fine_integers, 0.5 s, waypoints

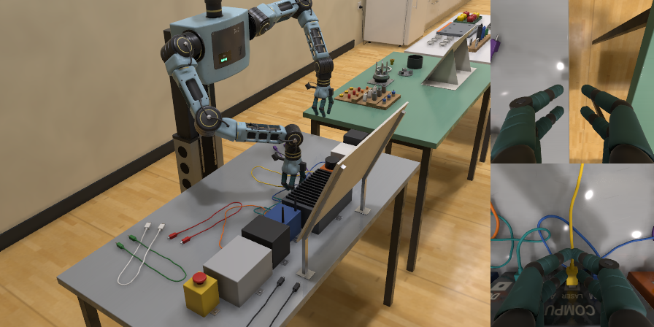R 471 -107 48, 0 0 -100, -1 100 0, 0, tips 19 -6 130, 19 4 131, -19 13 130, -19 -14 130. L 297 419 121, 0 0 -100, 0 100 0, 24, tips 19 20 131, 19 -20 131, -19 -21 131, -19 21 131. Base. Camera 1326 -1434 1051, -55 68 -49, 79 61 -6
47111,-10725,4779,155,-31407,15,0,1875,-602,13020,1857,367,13052,-1857,1304,13049,-1857,-1398,13019,29676,41923,12128,66,-31403,13,2431,1864,2041,13126,1857,-2010,13072,-1857,-2055,13099,-1857,2087,13119,0,0,0

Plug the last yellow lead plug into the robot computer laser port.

48088,-10726,4830,-7,-31445,-1,0,1838,2247,10953,1857,-3642,9407,-1857,-2836,9863,-1857,2765,9939,29748,41895,12097,70,-31412,56,2443,1864,2103,13128,1857,-2023,13078,-1857,-2099,13138,-1857,2113,13103,11,69,1
